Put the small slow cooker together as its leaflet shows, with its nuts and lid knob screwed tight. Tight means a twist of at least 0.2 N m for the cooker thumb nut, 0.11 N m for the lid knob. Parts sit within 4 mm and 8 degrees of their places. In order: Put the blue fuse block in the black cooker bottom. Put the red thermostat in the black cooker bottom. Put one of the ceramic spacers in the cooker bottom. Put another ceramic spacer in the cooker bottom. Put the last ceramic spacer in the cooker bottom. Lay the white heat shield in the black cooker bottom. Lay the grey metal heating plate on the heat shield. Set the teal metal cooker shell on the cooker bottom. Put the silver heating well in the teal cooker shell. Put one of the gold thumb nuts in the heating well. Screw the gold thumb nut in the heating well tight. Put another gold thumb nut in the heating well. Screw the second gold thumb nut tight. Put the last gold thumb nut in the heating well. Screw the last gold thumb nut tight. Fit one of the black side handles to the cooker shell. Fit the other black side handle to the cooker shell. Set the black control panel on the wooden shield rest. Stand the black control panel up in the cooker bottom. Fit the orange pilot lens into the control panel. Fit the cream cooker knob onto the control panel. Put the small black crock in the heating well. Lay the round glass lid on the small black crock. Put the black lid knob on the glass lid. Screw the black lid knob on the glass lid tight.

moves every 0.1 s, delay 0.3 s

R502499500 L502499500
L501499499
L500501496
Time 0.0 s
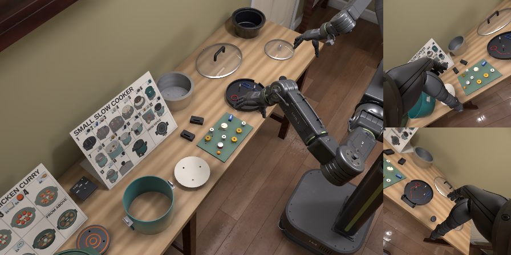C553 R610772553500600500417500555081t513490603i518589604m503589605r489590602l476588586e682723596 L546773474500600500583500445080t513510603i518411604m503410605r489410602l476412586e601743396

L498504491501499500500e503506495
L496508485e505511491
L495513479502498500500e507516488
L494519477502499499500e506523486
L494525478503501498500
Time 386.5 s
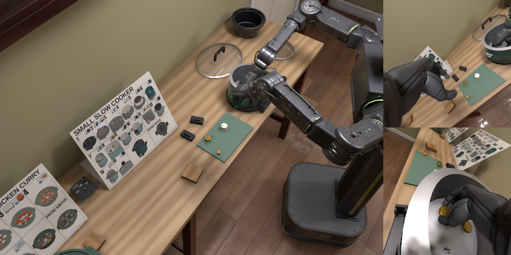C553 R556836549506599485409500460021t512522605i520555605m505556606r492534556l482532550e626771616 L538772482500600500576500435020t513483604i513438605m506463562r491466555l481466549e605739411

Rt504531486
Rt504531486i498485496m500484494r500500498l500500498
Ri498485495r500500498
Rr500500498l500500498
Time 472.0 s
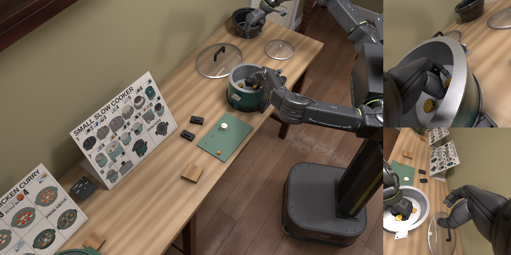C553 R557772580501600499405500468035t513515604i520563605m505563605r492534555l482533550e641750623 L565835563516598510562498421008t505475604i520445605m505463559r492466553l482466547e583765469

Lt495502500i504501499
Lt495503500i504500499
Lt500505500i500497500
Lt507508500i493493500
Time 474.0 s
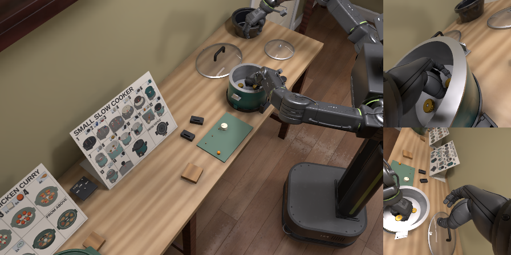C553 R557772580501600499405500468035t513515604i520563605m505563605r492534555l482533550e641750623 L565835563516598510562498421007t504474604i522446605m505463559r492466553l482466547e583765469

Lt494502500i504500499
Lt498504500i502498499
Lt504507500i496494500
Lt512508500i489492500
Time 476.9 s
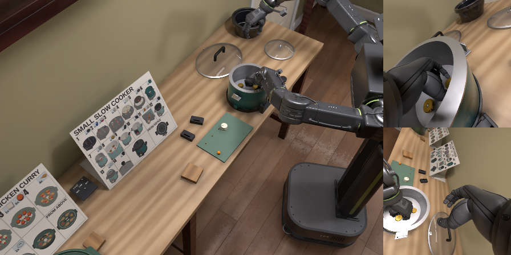C553 R557772580501600499405500468035t513515604i520563605m505563605r492534555l482533550e641750623 L565835563516598511562499421017t513481604i513440605m505463559r492466553l482466547e583765469

Lt497487497i502514497
Lt497486496i503514496
Li503514496
Lt498484496i504514495
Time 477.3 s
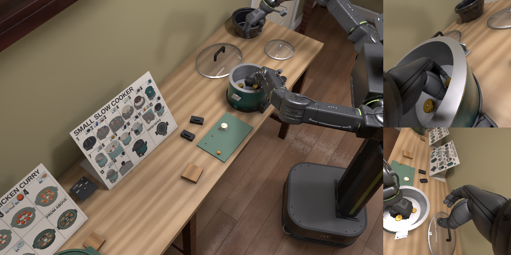C553 R557772580501600499405500468035t513515604i520563605m505563605r492534555l482533550e641750623 L565835563516598511562499421011t512478604i513445605m505463559r492466553l482466547e583765469

Lt498484497i504515495
Lt498483497
Lt499483497i500516495
Lt501483497
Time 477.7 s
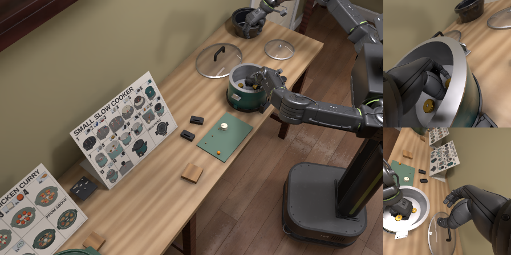C553 R557772580501600499405500468035t513515604i520563605m505563605r492534555l482533550e641750623 L565835563516598511562499421010t508476604i519445605m505463559r492466553l482466547e583765469

Lt495498500i503504500
Lt495500500i505501500
Lt494502500i505500499
Lt498504500i501497499
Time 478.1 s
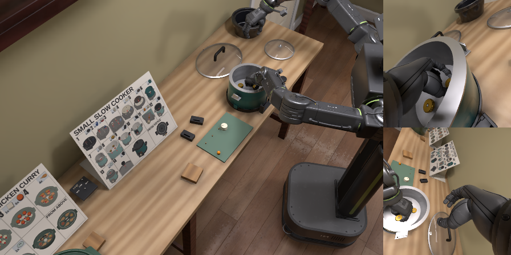C553 R557772580501600499405500468035t513515604i520563605m505563605r492534555l482533550e641750623 L565835563516598510562498421005t501472604i524447605m505463559r492466553l482466547e583765469

Lt505507500i494494500
Lt513508500i488492500
Lt516506500i486494500
Lt512501500i491500500
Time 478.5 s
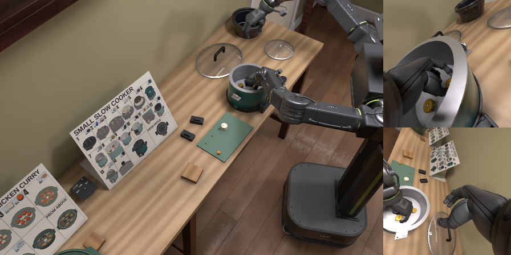C553 R557772580501600499405500468035t513515604i520563605m505563605r492534555l482533550e641750623 L565835563516598510562499421010t498476604i526445605m505463559r492466553l482466547e583765469

Lt506493498i497508499
Lt502486497i501514497
Lt501485496i502515496
Lt497486497
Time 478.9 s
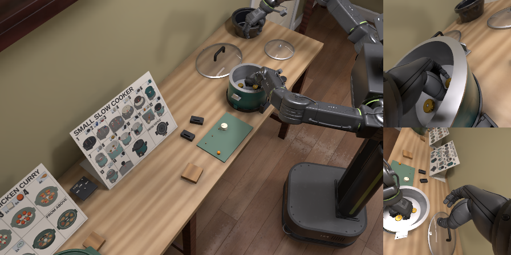C553 R557772580501600499405500468035t513515604i520563605m505563605r492534555l482533550e641750623 L565835563516598511562499421015t513480604i513442605m505463559r492466553l482466547e583765469

hold
Lt496486496i502514496
Lt497485496i504514496
Lt497484497i504515496
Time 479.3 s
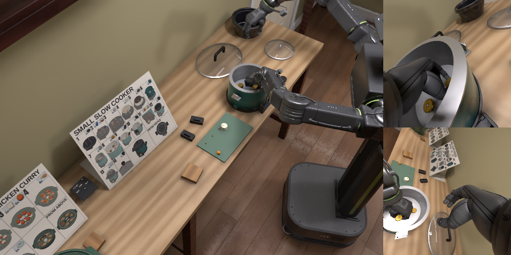C553 R557772580501600499405500468035t513515604i520563605m505563605r492534555l482533550e641750623 L565835563516598511562499421011t512478604i514445605m505463559r492466553l482466547e583765469

Lt497483497i503515496
Lt498483497i501516495
Lt499482497i500516495
L501500499i499516495
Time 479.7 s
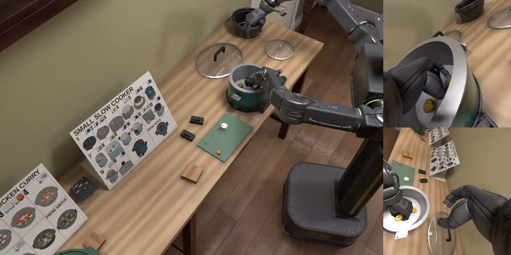C553 R557772580501600499405500468035t513515604i520563605m505563605r492534555l482533550e641750623 L565835563516598510562498422009t508476604i519445605m505463559r492466553l482466547e583765469

Lt493498499i504503499
Lt492500499i505500500
Lt494502499i503498500
Lt501505500i497495500
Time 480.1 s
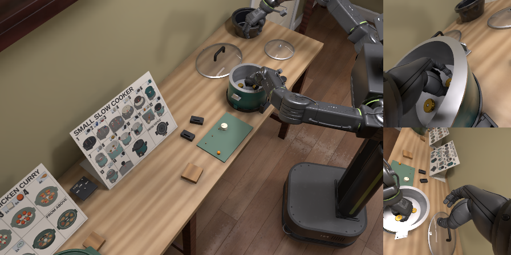C553 R557772580501600499405500468035t513515604i520563605m505563605r492534555l482533550e641750623 L565835562516598510562498422006t502474605i525448605m505463559r492466553l482466547e583765469

Lt510508500i490493500
Lt515507500i486493500
Lt513503499i488497499
Lt508497499i494504499
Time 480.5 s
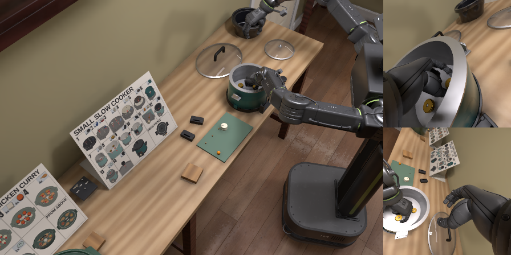C553 R557772580501600499405500468035t513515604i520563605m505563605r492534555l482533550e641750623 L565835563516598510562499421012t501478604i524443605m505463559r492466553l482466547e583765469

Lt503489498i499512498
Lt501484497i502516497
Lt498485497i502514497
Li502514496
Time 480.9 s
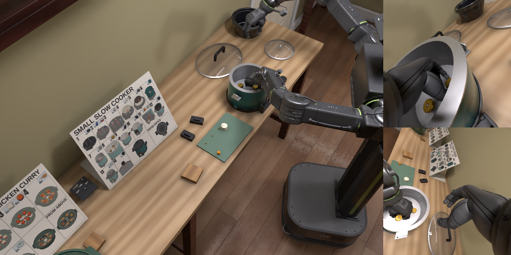C553 R557772580501600499405500468035t513515604i520563605m505563605r492534555l482533550e641750623 L565836563516598510562499421013t513479604i513443605m505463559r492466553l482466547e583765469

Lt497485496i503514496
Lt497485496i504514495
Lt497484496i505515495
Lt497483496
Lt499484497i503516495
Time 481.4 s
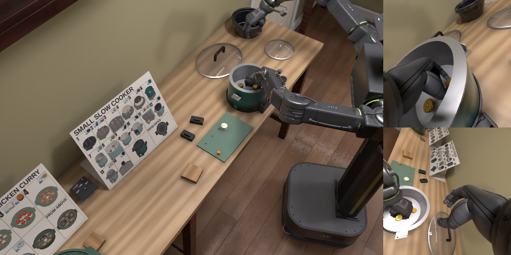C553 R557772580501600499405500468035t513515604i520563605m505563605r492534555l482533550e641750623 L565835562516598511562499422012t511478604i514444605m505463559r492466553l482466547e583765469

Lt500484498
Lt501484498i500516496
Lt503490499i498513497
Lt499497499i501507498
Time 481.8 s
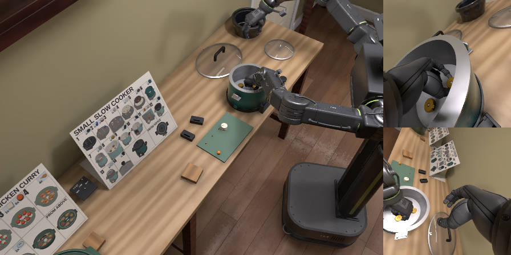C553 R556772580501600499405501468035t513515604i520563605m505563605r492534555l482533550e641750623 L564836562515598510562498422005t504472604i522446605m505463559r492466553l482466547e583765469

Lt494502500i504502499
Lt493504500i504500499
Lt499506500i499496500
Lt507508499i493493500
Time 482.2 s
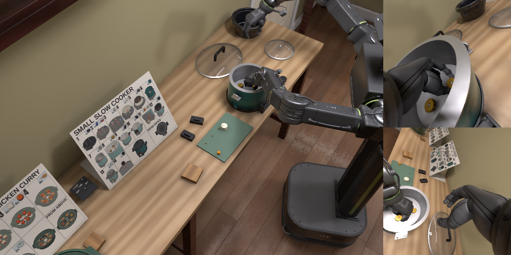C553 R557772580501600499405500468035t513515604i520563605m505563605r492534555l482533550e641750623 L565835563515598510562499422004t500472604i526448605m505463559r492466553l482466547e583765469

Lt513508499i487493500
Lt513506500i488495500
Lt499499501i500500501m500500501
Lt504501500i497499500m500501503r500500502l500501502
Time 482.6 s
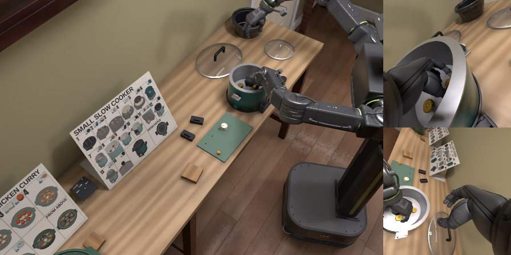C553 R557772580501600499405500468035t513515604i520563605m505563605r492534555l482533550e641750623 L565836563516598511562499421014t504479604i521442605m505463559r492466553l482466547e583765469

hold
Ll501501502
L501494498m500500501r500500501
L500489497499500500500
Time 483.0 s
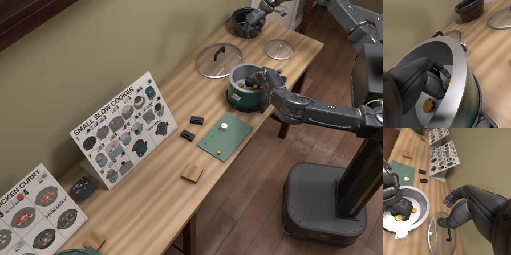C553 R557772580501600499405500468035t513515604i520563605m505563605r492534555l482533550e641750623 L565835563516598511562499421017t510481605i514440605m505463562r492466555l482467549e583765469

L498487497
L496488496
hold
L498495497
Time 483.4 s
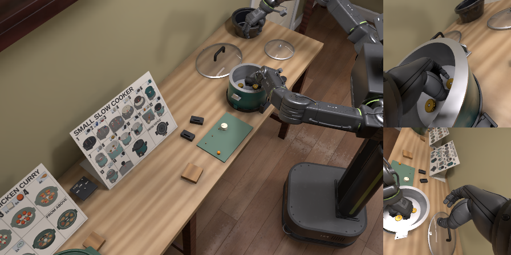C553 R557772580501600499405500468035t513515604i520563605m505563605r492534555l482533550e641750623 L565833562516598510562498421018t512482604i513439605m505464562r492466556l482467550e583764469

hold
hold
hold
hold
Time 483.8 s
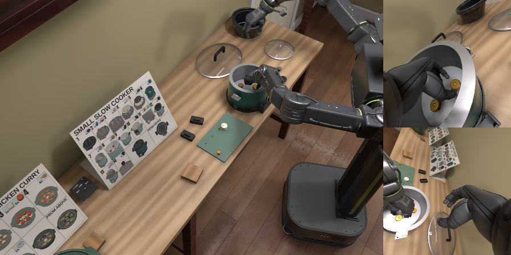C553 R557772580501600499405500468035t513515604i520563605m505563605r492534555l482533550e641750623 L564831562516598510562498421018t512482604i513439605m505464562r492466556l482467550e583763468

hold
Lt500501501i500499501
Lt500507501i501493501m500501508
Lt500516501i502483501m499490527
Lt501521500i504480500m499467540
Lt501521498i505482498m500449532
Li505490499m501456516
Lt500507498i503494498m501478503
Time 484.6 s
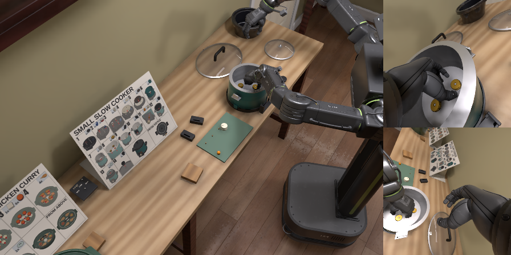C553 R557772580501600499405500468035t513515604i520563605m505563605r492534555l482533550e641750623 L564831562516598510562498421036t512493605i514427607m504461581r492466556l482467550e583763468

Li501497499m501491499
Li500498499
Li500500501
hold
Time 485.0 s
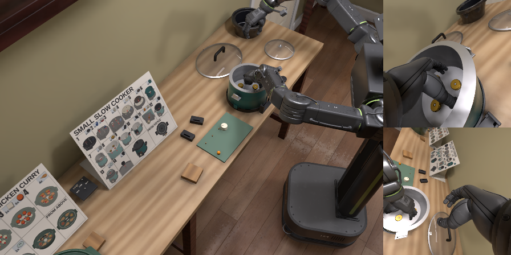C553 R557772580501600499405500468035t513515604i520563605m505563605r492534555l482533550e641750623 L564831562516598510562498421080t513509603i520413605m505413606r492466556l482467550e583763468

hold
Li500499500
hold
hold
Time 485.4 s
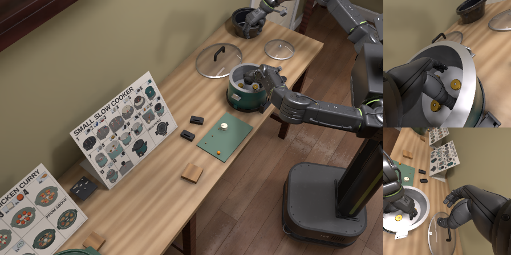C553 R557772580501600499405500468035t513515604i520563605m505563605r492534555l482533550e641750623 L564831562516598510562498421080t513510603i520413605m505410605r492466556l482467550e583763468

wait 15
Lt500491501i500504501m500505500
Lt500485501i500510501m500511500
Lt500484501i500512500m500513500
Lt500486500i500511499m500513500
Lt500486500i500511500m500513500
Lt500493500i500513500m500512500
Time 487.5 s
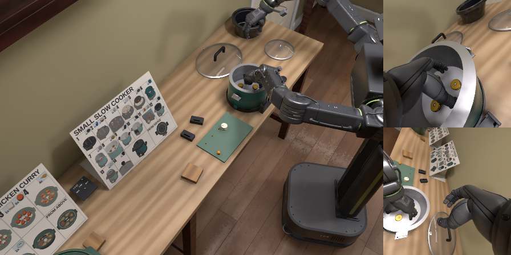C553 R557772580501600499405500468035t513515604i520563605m505563605r492534555l482533550e641750623 L564831562516598510562498421069t513500604i520419606m505418605r492466556l482467550e583763468

Lt500494500i500506500m500510500
Li500505500m500505500
Lt500499500i500501500m500499500
Lt500495500i500504500m500501500r500500499
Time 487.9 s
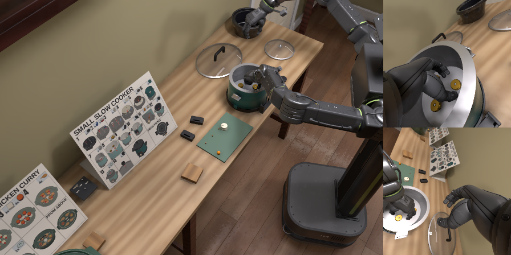C553 R557772580501600499405500468035t513515604i520563605m505563605r492534555l482533550e641750623 L564831562516598510562498421040t513486604i520434605m505433605r492466556l482467550e583763468

Lt500499500i500502500r500499500
Lt500497500m500503500r500500499
Lt500502500r500500501
hold
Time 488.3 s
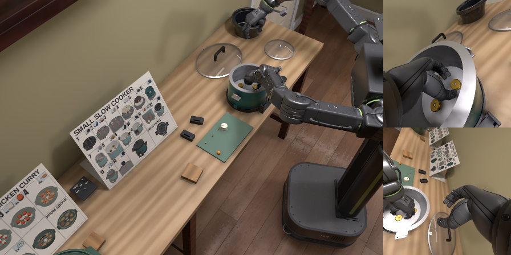C553 R557772580501600499405500468035t513515604i520563605m505563605r492534555l482533550e641750623 L564831562516598510562498421032t513482604i520437605m505437605r492466555l482467550e583763468

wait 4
L501500499500499500500
L502500499500495500500
L503501499500490500500
L505501500501485500500
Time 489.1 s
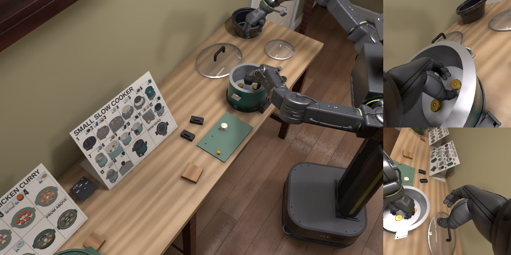C553 R557772580501600499405500468035t513515604i520563605m505563605r492534555l482533550e641750623 L564831562516598510562498422033t513484604i520437605m505438605r492466556l483467550e583763468

L505501500501482501500e502494508
L505501500501480501500
L504501500500481501500
L504504500500484500500
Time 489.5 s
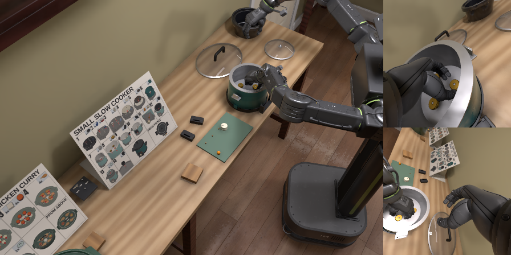C553 R557772580501600499405500468035t513515604i520563605m505563605r492534555l482533550e641750623 L565832562514598512572498430033t513484604i520437605m505438605r492466556l483467550e583762469

L503507500500489500500
L503510499
L502510499500497500500
hold
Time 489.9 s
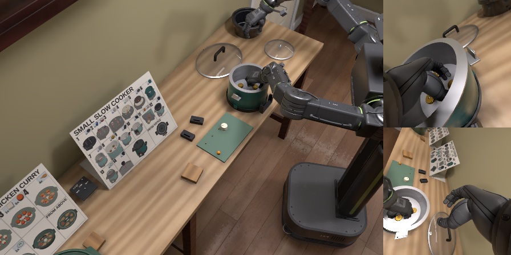C553 R557772580501600499405500468035t513515604i520563605m505563605r492534555l482533550e641750623 L565833562512598515583498445033t513484604i520437605m505438605r492466556l483467550e584762472

hold
hold
hold
Lt500499500i500501500m500501500
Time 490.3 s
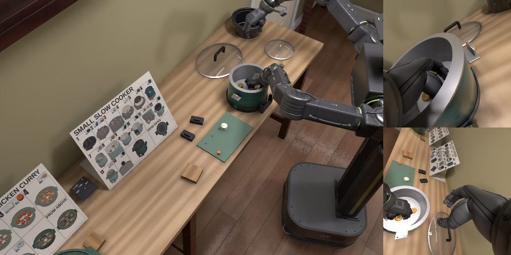C553 R557772580501600499405500468035t513515604i520563605m505563605r492534555l482533550e641750623 L566836562511598515585498447033t513484604i520437605m505438605r492466556l483467550e584764473

Lt500493500i500507500m500507500
Lt500488500i500511500m500511500
Lt500493500i500507500m500506500
Lt501489497i500504499m500504498r500500498
Lt503476491i499509496m499509495l500500498
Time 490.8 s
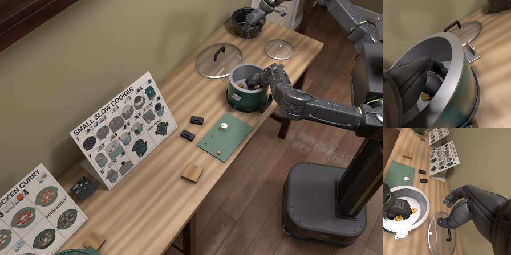C553 R557772580501600499405500468035t513515604i520563605m505563605r492534555l482533550e641750623 L566836562511598515585498447023t513479605i520443605m505444605r492466556l483467550e584764473

Lt504467484i498515494m499515492r500500497
hold
Lt505468485i497517494m499516493r500500498l501500498
Lr500500498
Lm500516493r500500498l500500498
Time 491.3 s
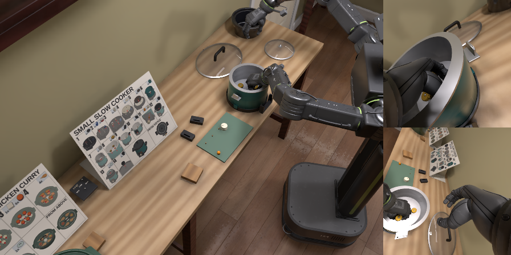C553 R557772580501600499405500468035t513515604i520563605m505563605r492534555l482533550e641750623 L566836562511598515585498447018t512475604i520444605m505445604r492466553l482467548e584764473

Lt506468485r500500498l500500498
hold
Lr500500498l500499498
L501499499500503500500
L501499499500507501500
L500499499500511501500r500499498l500499499
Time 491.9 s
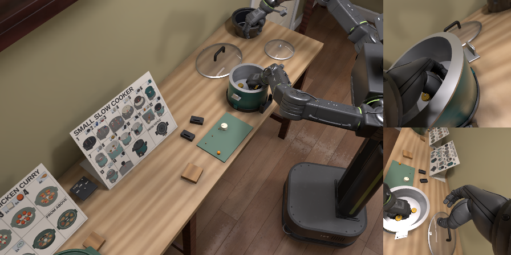C553 R557772580501600499405500468035t513515604i520563605m505563605r492534555l482533550e641750623 L566836562511598515585498447018t511476604i519445605m505446604r492467550l482467545e584764473

L501499499501512500500
L501499499501513500500e500497497
L501499499501513500500
L501498500500513500500m499514494r499499499
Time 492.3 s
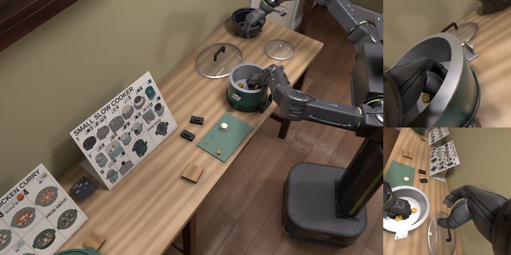C553 R557772580501600499405500468035t513515604i520563605m505563605r492534555l482533550e641750623 L566836562512598513580499439018t513476604i519445605m505446604r492466548l482466543e583764472

L501498500500513500500
L501498500500513500500
L501499500500513500500
L502499500500513500500t500467484i499518494m501512495r500499500
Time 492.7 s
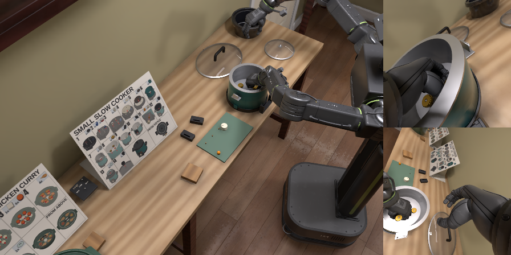C553 R557772580501600499405501468035t513515604i520563605m505563605r492534555l482533550e641750623 L565836562514598512569498428017t515476604i518444605m504448604r491465547l482465543e583763471

L502498500500513500500
L502498500501514500500
L503498500501514500500t497468484m500511495
L503499500500514500500
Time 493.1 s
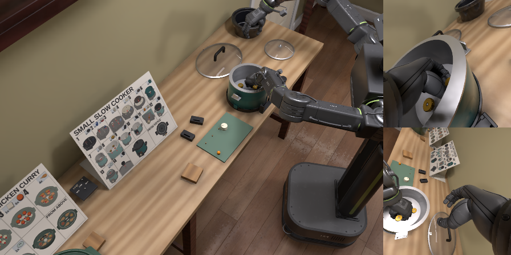C553 R556772580501600499405501468035t513515604i520563605m505563605r492534555l482533550e641750623 L565836562516598509558498419017t517476604i518444605m505448604r491464547l482465543e583764470

L503499500500514500500
L504499500500514500500
L504499500500514500500t495469485
L504499500500514500500
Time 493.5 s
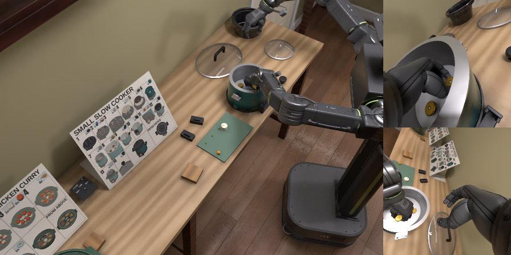C553 R556772580501600499405501468035t513515604i520563605m505563605r492534555l482533550e641750623 L565836562517598507548498412017t517475604i518444605m505448604r491464547l482465543e583767469

L504498500500514500500
L504499500500514500500
L504499500500514500500t494469485i500519493m500510495
L504499500500514500500
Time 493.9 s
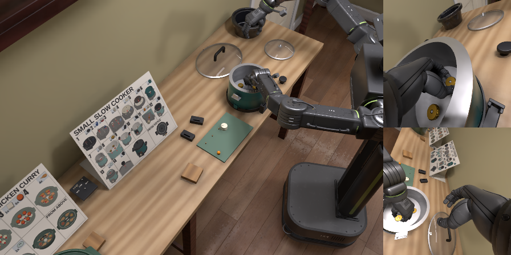C553 R556772580501600499405501468035t513515604i520563605m505563605r492534555l482533550e641750623 L565836562517598505535499406017t516475604i518443605m505448604r491464547l482465543e582772468

L504499500500514500500
L504499500500515500500t495470486i498518494m500509496e502512509
L505499500500515500500
L505498500500513500500
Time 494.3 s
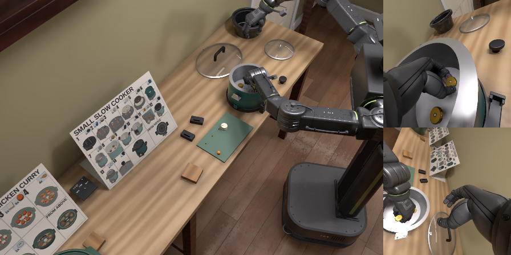C553 R556772580501600499405501468035t513515604i520563605m505563605r492534555l482533550e641750623 L565836562518598502521499402017t514475604i520443605m505448604r491464547l482465543e582776469

L505499500500510499500t494471486
L505499500500507499500
L504499500500506500500
L504499499500506500500
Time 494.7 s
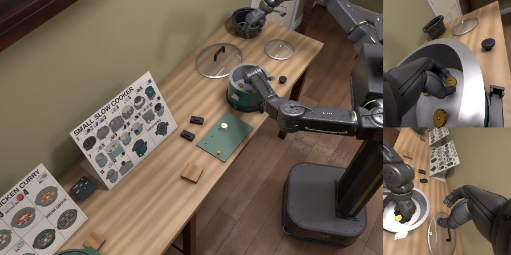C553 R556772580501600499405501468035t513515604i520563605m505563605r492534555l482533550e641750623 L565836562518598500508499400017t514475604i519443606m505448604r491464547l482465543e583778470

L504499499500506500500
L505499499500508500500
L505499500500510500500
L505499499500510500500
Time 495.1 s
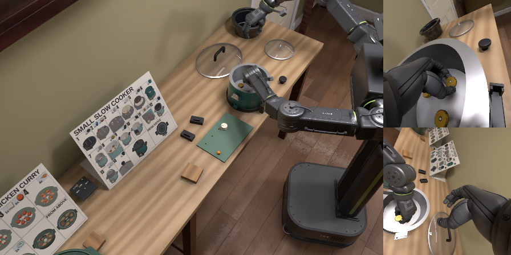C553 R556772580501600499405501468035t513515604i520563605m505563605r492534555l482533550e641750623 L565836562518598499503499400017t514475604i519443606m505449604r491464547l482465543e583779471

Lt493470486i499519493
hold
L505499499t501474489i498522492m500509497
Lt512488496i498515495m500509496
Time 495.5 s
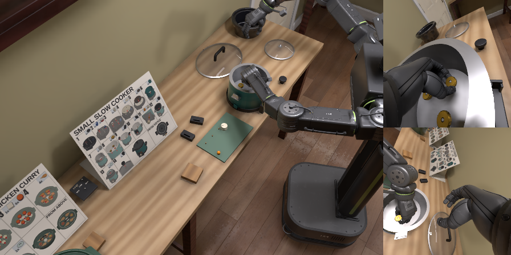C553 R556772580501600499405501468035t513515604i520563605m505563605r492534555l482533550e641750623 L565836562517598498495499400012t507472603i519443605m505450604r491464547l482465543e584781473

Lt511494499i498511497m499510496
Lt509497500i498508498m499510496
L501499498500500500500t504516507i500498502m499500501r500502508l501502507
Li501498501
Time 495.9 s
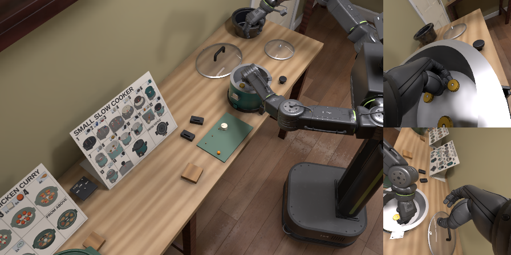C553 R557772580501600499405500468035t513515604i520563605m505563605r492534555l482533550e641749623 L566836563517598498493499400000t506455597i520452604m506450604r491464547l482465543e584781473

Lt505519507i501498501
Lt507521507
Lt508523507r500500501l500500501
Lt510525507i500501499
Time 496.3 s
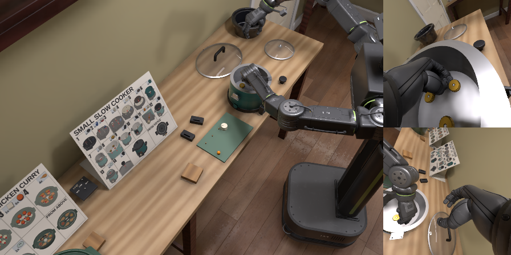C553 R557772580501600499405500468035t513515604i520563605m505563605r492534555l482533550e641750623 L565835564517598498493499400000t507457599i520450606m505449606r491466555l483467549e584781474

Lt510526507
Lt510526506
Lt508526503i500497500m500497500
Lt506529500i500491501m500492500
